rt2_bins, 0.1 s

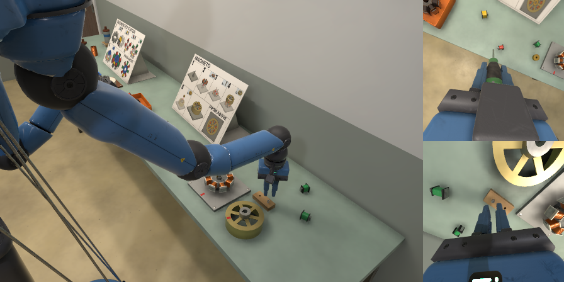R 608 -333 66, 0 0 -100, -56 83 0, 16. L 448 242 242, 52 0 -85, 0 -100 0, 30. Base. Camera -109 -683 836, 62 53 -59, 65 -76 1

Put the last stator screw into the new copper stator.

0 128 128 128 128 128 128 213 128 128 128 128 128 128 254 128 128 128
